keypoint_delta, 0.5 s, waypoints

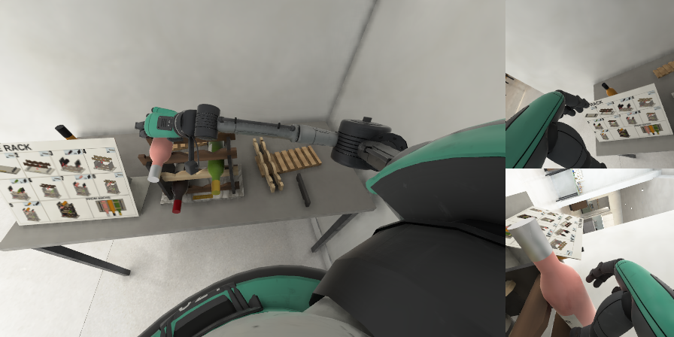R -262 363 413, -35 74 58, -93 -35 -12, 71, tips 15 4 125, 24 90 125, 6 90 126, -10 41 64, -22 40 58. L -531 92 184, 0 100 0, 45 0 -89, 96, tips 15 12 123, 21 -106 124, 4 -106 125, -13 -107 122, -28 -104 102. Base. Head -27 50. Camera 658, 1 78 63, 100 -1 0

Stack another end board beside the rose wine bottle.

R563450545492501484546530497t500515500i500482500m500483500r500499502l501499502 L500500500 B500500500 E501500
